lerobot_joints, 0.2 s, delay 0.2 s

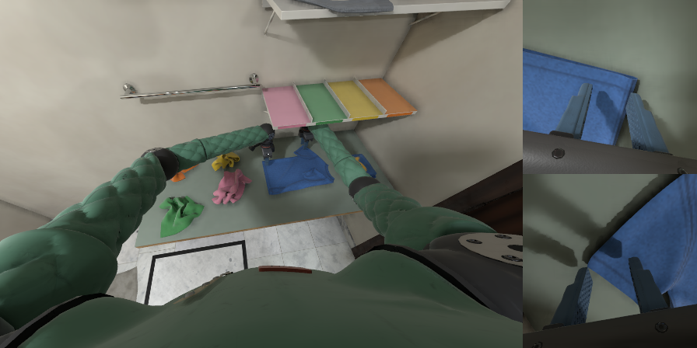R joints 36 25 -25 64 34 -96 -82, 883 -402 792, -8 0 -100, -100 -2 8, 40. L joints 60 7 -88 68 67 -79 -27, 788 -141 795, -8 0 -100, 100 2 -8, 38. Torso joints 854. Base. Head -9 54. Camera 140 -15 1602, 57 -9 -82, -15 -99 0
{"right_j1.pos": 36.2, "right_j2.pos": 24.9, "right_j3.pos": -24.5, "right_j4.pos": 64.1, "right_j5.pos": 34.0, "right_j6.pos": -96.0, "right_j7.pos": -82.0, "right_grip.pos": 37, "left_j1.pos": 60.5, "left_j2.pos": 7.5, "left_j3.pos": -88.1, "left_j4.pos": 67.6, "left_j5.pos": 66.8, "left_j6.pos": -78.9, "left_j7.pos": -27.2, "left_grip.pos": 35, "t1.pos": 854.0, "forward.pos": 0.0, "left.pos": 0.0, "turn_left.pos": 0.0, "pan.pos": -8.6, "tilt.pos": 54.4}

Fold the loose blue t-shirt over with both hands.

{"right_j1.pos": 37.3, "right_j2.pos": 24.1, "right_j3.pos": -24.9, "right_j4.pos": 61.3, "right_j5.pos": 33.6, "right_j6.pos": -94.6, "right_j7.pos": -82.9, "right_grip.pos": 37, "left_j1.pos": 60.2, "left_j2.pos": 6.6, "left_j3.pos": -88.1, "left_j4.pos": 64.7, "left_j5.pos": 67.1, "left_j6.pos": -78.1, "left_j7.pos": -29.0, "left_grip.pos": 35, "t1.pos": 854.7, "forward.pos": 0.0, "left.pos": 0.0, "turn_left.pos": 0.0, "pan.pos": -8.7, "tilt.pos": 54.3}
